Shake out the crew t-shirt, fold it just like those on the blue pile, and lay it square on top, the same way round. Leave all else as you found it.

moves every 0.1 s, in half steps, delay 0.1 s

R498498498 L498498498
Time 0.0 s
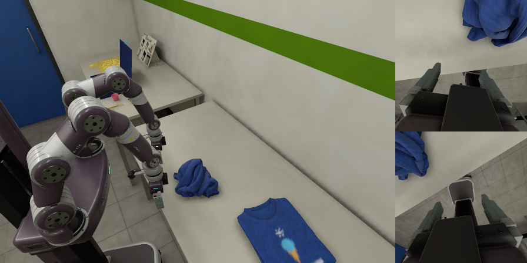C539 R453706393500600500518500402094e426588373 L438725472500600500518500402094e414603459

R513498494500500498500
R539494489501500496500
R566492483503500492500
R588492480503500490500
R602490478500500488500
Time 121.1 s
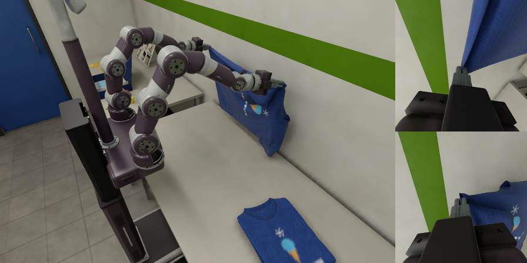C539 R585626477589527536481595475004e476577434 L510625601573527563469595495002e419582523

R454562470492500517500 L452562472488500514500
R454562470492502517500 L454562472488498516500
R454564472490502517500 L454564474488498518500
R454568472490502519500 L454566474488498518500
R454568474492502519500 L454566474488498516500
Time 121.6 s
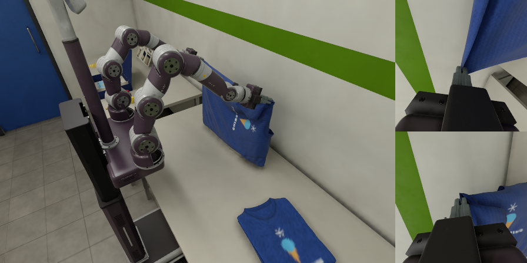C539 R573643470585542533467589468004e473575432 L498642594568543560457589486002e415580520

R454566474492502519500 L454564474488500516500
R456564472490500517500 L452564474488500516500
R456562470490500517500 L454564476488498516500
R454562470492502517500 L456564476488498516500
R454560472492502517500 L456566474488498516500
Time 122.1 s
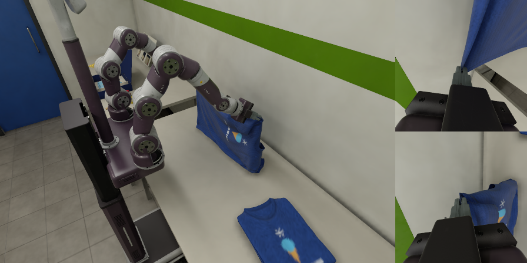C539 R562660463577558528454580462004e473576431 L487660588560558555445580476002e414581520

R452564472490500519500 L454566470488500516500
R452566470490500519500 L452564470488500516500
R452566472492502519500 L450564470488498516500
R452564474492502519500 L450566470486498518500
R452564474492500519500 L450566472486500518500
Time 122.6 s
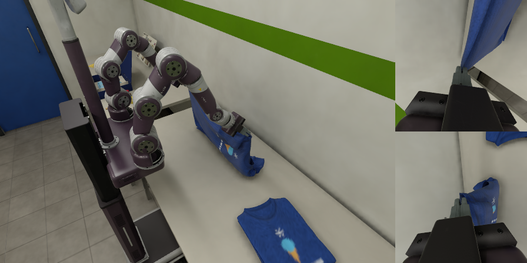C539 R550678456566571523441569457004e476578431 L475677580551571549435569468002e414583521

R452564472490500519500 L452562476486500516500
R454564472491502521500 L452562476486498516500
R456562472491502521500 L454562476486498516500
R454564470492500519500 L454562472486500518500
R454562470492500517500 L456560472488500516500
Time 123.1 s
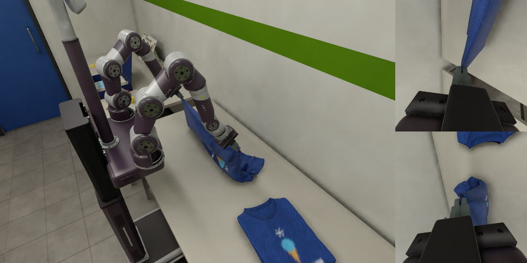C539 R538695449552584516430553453004e482582432 L463695574539583539426554459002e417586526

R463550477494500515500 L463548477490500513500
R474532483495502511500 L474534483493498509500
R485514492497502506500 L485518492497498504500
R494504497498500502500 L494504499498500502500
L498498500
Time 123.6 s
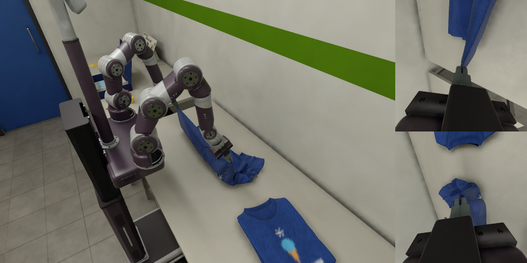C539 R530706444543590512424543451004e488587433 L456706569530590533421543455002e419591529

hold
hold
hold
hold
hold
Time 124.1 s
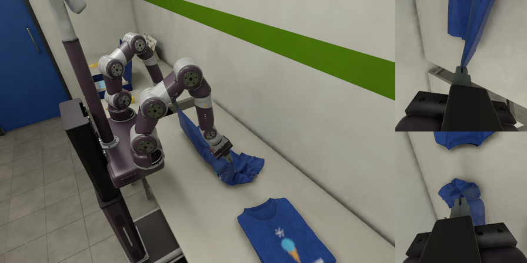C539 R530706444542590512424542451004e488588433 L456706569530590532421542455002e420591530

R500498500
hold
hold
R498498498
hold
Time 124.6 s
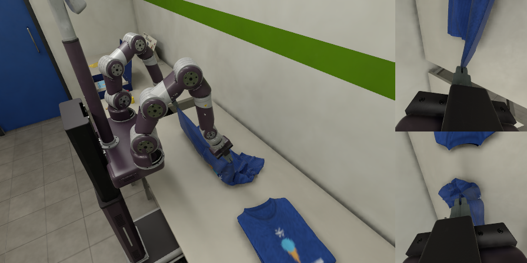C539 R530706444542590512424542451004e488588433 L456706569530590532421542455002e420591530

B497500500
B488500500
B474500500
B460500500
B448500500
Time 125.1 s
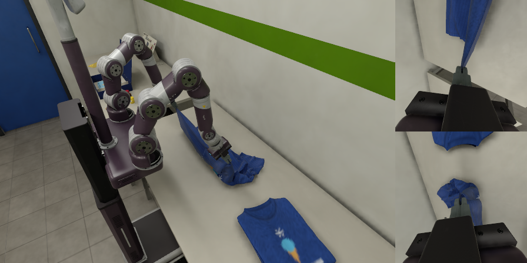C539 R527707443542590511424542451004e484587430 L452707567529590532421541455002e415590527

B441500500
B438500500
B439500501
B445500501
B454500500
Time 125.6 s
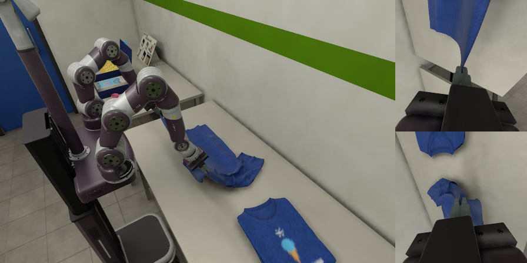C539 R500706426543590512424543451004e458588415 L425706550530590532421542455002e390591511

B467500500
B482500500
hold
hold
hold
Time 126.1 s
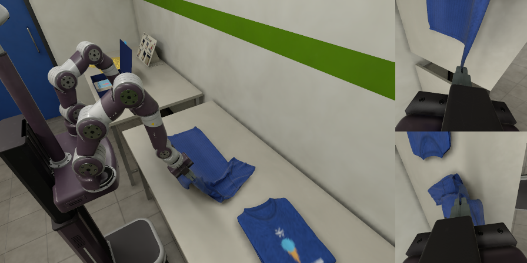C539 R487706418543590512424543451004e446588407 L412706542530590532421542455002e377591504

hold
hold
hold
hold
hold
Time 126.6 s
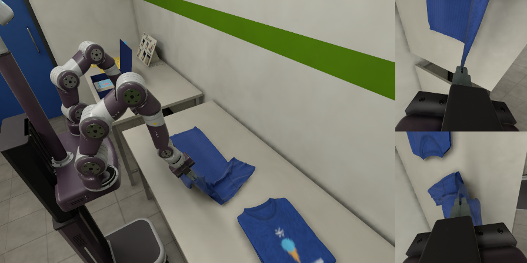C539 R487706419543590512424543451004e446587407 L413706543530590532421542455002e377591504

hold
hold
hold
hold
hold
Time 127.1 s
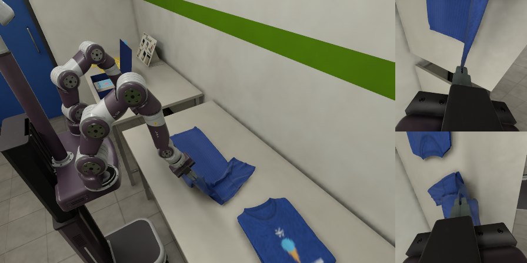C539 R488706419542590512424542451004e446588407 L413706543530590532421542455002e377591504

hold
hold
hold
hold
hold
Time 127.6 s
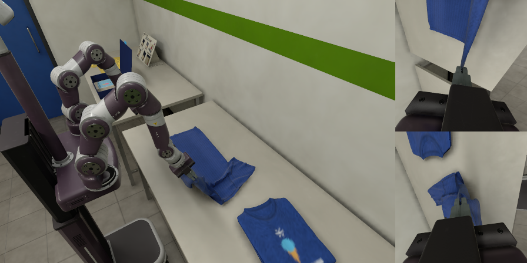C539 R488706419542590512424542451004e446588407 L413706543530590532421542455002e377591504

hold
hold
hold
hold
hold
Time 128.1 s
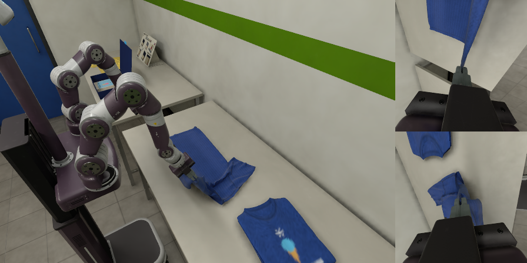C539 R488706419542590512424542451004e446588407 L413706543530590532421542455002e377591504

hold
hold
hold
hold
hold
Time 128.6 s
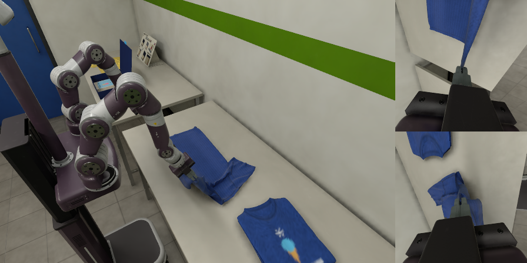C539 R488706419542590512424542451004e446588407 L413706543530590532421542455002e377591504

R487506490499500506500 L491506493496500503500
R475514481496500513500 L484514488493500507500
R462524471495500521500 L478524483487500512500
R453530464494500527500 L475530479484500514500
R448532461492500529500 L470534474482500517500
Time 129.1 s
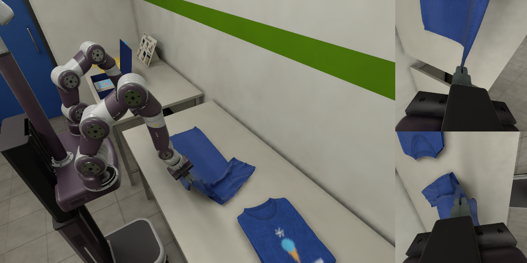C539 R483709415535593510421535450004e447588406 L410709541525593528419536453002e378592505

R448532461490500532500 L468538472482500517500
R450536460490500534500e515510494 L468540474482500519500e526518531
R455536464490500532500e509516495 L469540476480500519500e539516547
R461536467492500529500e504516497 L469542476482500517500e544520555
R464538471496500527500e501520494 L471546478484500514500e539528549
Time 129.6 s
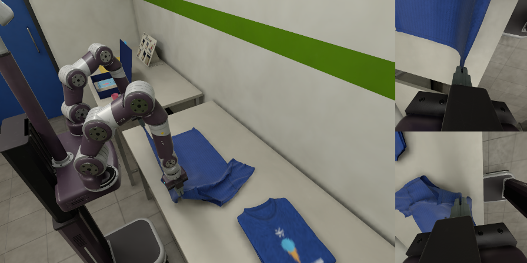C539 R470719406508600502415508448004e453594403 L403719534510599512415515449002e384596513

R466540474500500518500 L471550478487500510500e527540539
R469542476501500510500 L471552476491500507500
R471544476499500506500 L473552477493500507500
R472544475499500506500 L477554479493500507500
R475548479 L479556481495500507500
